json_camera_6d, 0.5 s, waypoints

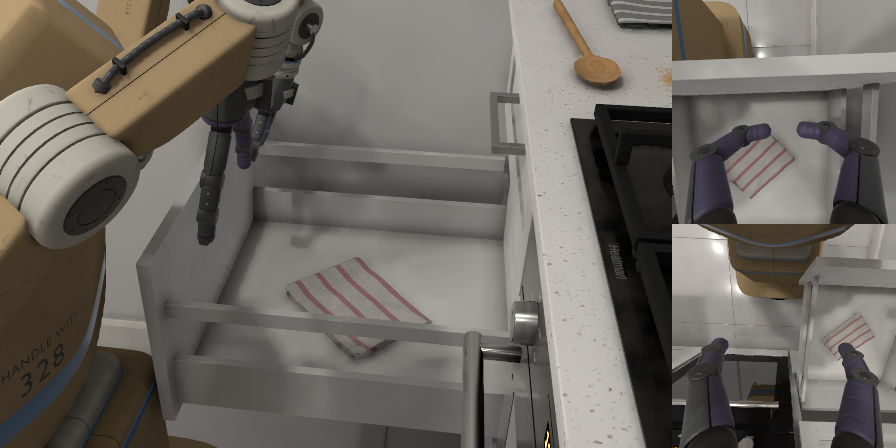R -113 -35 803, -11 82 56, 15 -54 83, 126, tips 0 -74 146, 0 74 147. L -129 -116 1242, -28 77 57, 15 -55 82, 26, tips 0 22 130, 0 -21 130. Camera 1245, 0 -84 -55
{"right": {"position": [-0.113, -0.035, 0.803], "rotation": [-0.982, -0.176, 0.060, 0.148, -0.542, 0.827], "gripper": 0.126, "thumb": [0.000, -0.074, 0.146], "index": [0.000, 0.074, 0.147]}, "left": {"position": [-0.129, -0.116, 1.242], "rotation": [-0.948, -0.316, -0.043, 0.146, -0.549, 0.823], "gripper": 0.026, "thumb": [0.000, 0.022, 0.130], "index": [0.000, -0.021, 0.130]}}

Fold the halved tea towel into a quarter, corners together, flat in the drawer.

{"right": {"position": [-0.113, -0.035, 0.803], "rotation": [-0.982, -0.177, 0.060, 0.148, -0.542, 0.827], "gripper": 0.126, "thumb": [0.000, -0.074, 0.146], "index": [0.000, 0.074, 0.147]}, "left": {"position": [-0.067, -0.149, 1.206], "rotation": [-0.989, -0.055, 0.140, 0.148, -0.544, 0.826], "gripper": 0.027, "thumb": [0.000, 0.022, 0.131], "index": [0.000, -0.021, 0.130]}}
